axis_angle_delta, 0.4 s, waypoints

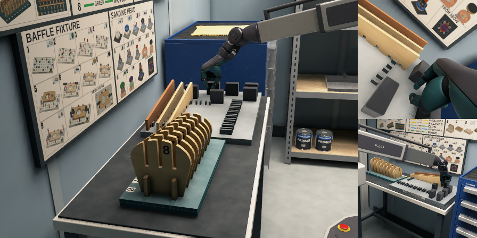R 743 -303 74, 0 0 -100, 99 -11 0, 0, tips 15 38 122, 16 63 122, 6 36 87, -9 32 78, -18 32 70. Base. Camera 625 1204 518, 16 -92 -36, -99 -15 -4

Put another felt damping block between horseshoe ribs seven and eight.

position: -0.1 0.3 2.4; gripper: 0.5; thumb: 0.0 -0.6 0.0; index: 0.0 0.1 0.0; middle: 0.0 0.0 0.0; ring: 0.0 -0.1 -0.1; little: 0.0 0.0 0.0
base: 0.0 0.0 0.0
